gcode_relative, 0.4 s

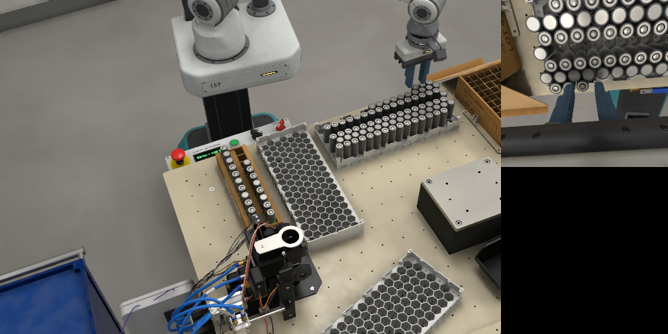R 424 438 94, 0 0 -100, 14 -99 0, 26. Camera 1484 -107 1144, -65 6 -76, 21 97 -9

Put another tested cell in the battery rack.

G91 G1 X6.2 Y-50.4 Z19.3
